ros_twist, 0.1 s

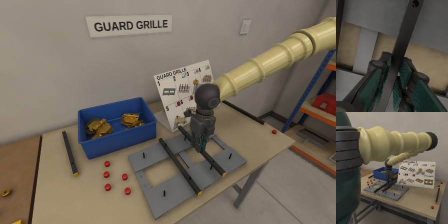R 615 226 73, 0 0 -100, 29 -96 0, 15. Base. Camera 214 452 555, 79 -19 -58, -22 -98 1

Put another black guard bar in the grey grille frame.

twist: {linear: {x: 0.009, y: 0.010, z: 0.002}, angular: {x: 0.00, y: 0.00, z: 0.00}}
gripper: {position: 0.000}
cmd_vel: {linear: {x: 0.000, y: 0.000}, angular: {z: 0.00}}
